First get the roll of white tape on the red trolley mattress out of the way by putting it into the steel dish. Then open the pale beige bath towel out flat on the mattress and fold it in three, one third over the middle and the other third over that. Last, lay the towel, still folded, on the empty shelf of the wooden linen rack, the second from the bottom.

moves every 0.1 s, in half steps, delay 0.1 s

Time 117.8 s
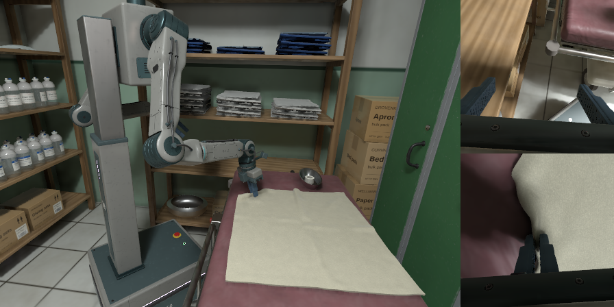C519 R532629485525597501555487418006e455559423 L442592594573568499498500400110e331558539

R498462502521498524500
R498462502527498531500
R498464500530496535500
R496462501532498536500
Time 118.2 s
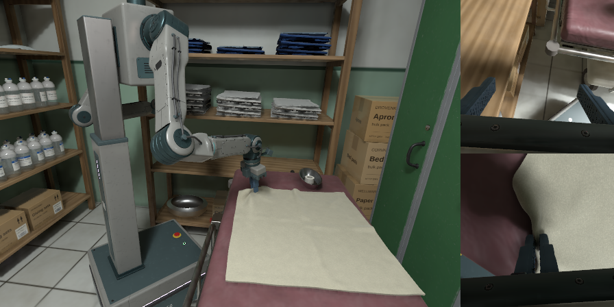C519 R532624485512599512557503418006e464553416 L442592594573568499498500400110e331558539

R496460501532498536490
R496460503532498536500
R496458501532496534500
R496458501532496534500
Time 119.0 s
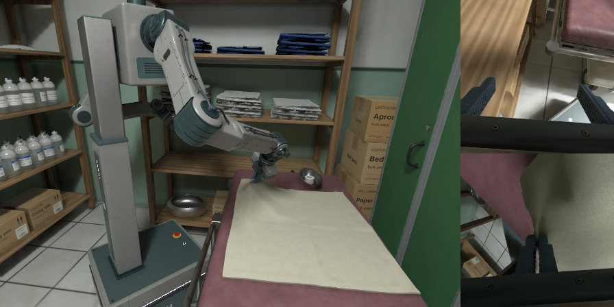C519 R531612485473585545548553430005e483534404 L442592594573569499498500400110e331558539

R498480502
R498490500505500505500
hold
hold
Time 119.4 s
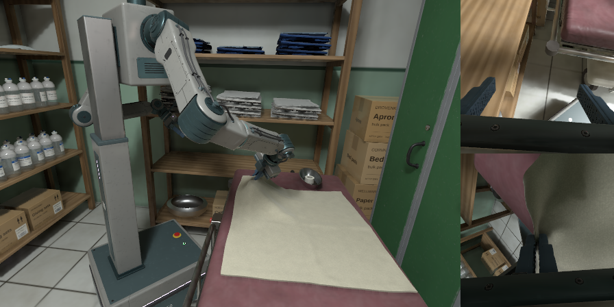C519 R531609485466579551544561434005e486532403 L442592594573569499498500400110e331558539

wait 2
R514504477
R529510453
R539526439
R537540443
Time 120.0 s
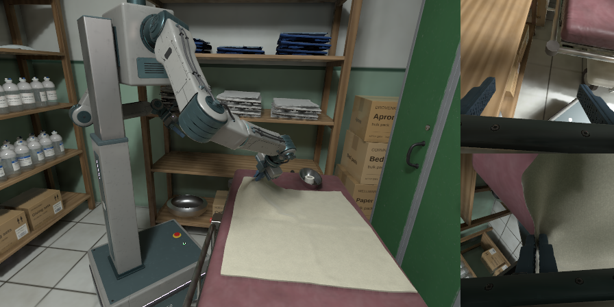C519 R533609482466579551543561434005e487531403 L442592594573568499498500400110e331558539

R530556455
R520564469
R509568484
R501562496500498500500
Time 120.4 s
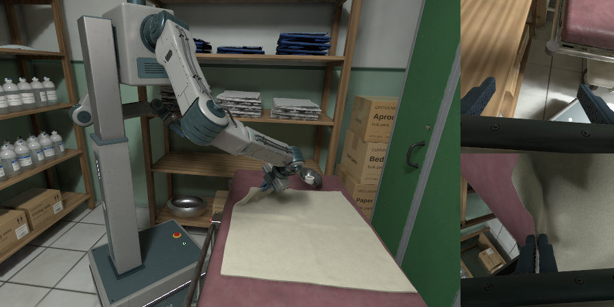C519 R539618474466579551543562434005e487535406 L442592594573569499498500400110e331558539

R496544501
R496522503
hold
hold
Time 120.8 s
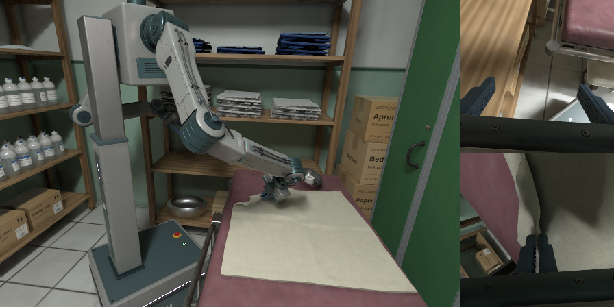C519 R539626473465579551544562435005e485542412 L442592594573569499498500400110e330558539

hold
R485498517
R470498535
R457498550
R452498555
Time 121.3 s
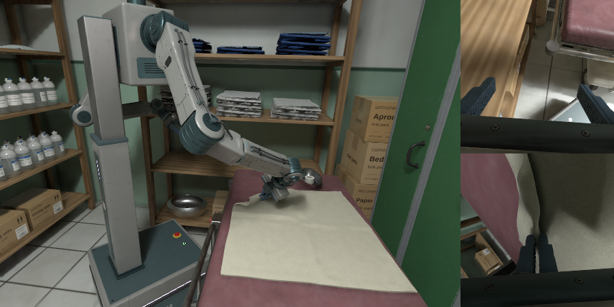C519 R538627475465579551544562435005e484543412 L442592594573569499498500400110e331558539

R452498555
R452500555
R452500555
R456498552
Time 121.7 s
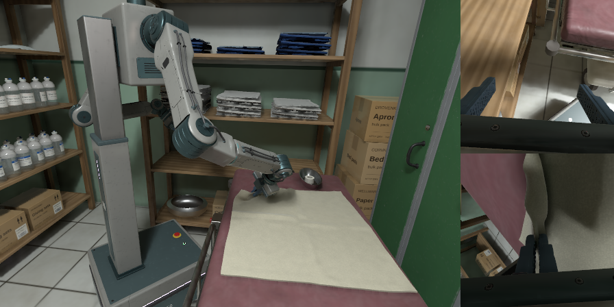C519 R530627484465579551544561434005e479546413 L442592594573568499498500400110e331558539

R467498537
hold
hold
R496496503
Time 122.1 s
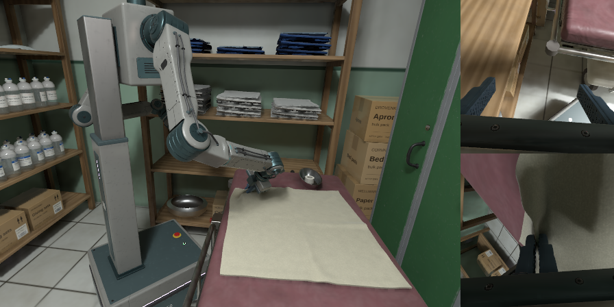C519 R524627491465579551544562435005e475549415 L442592594573568499498500400110e331558539

hold
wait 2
R498496500500500500510
R498496500500500500521
R498494500
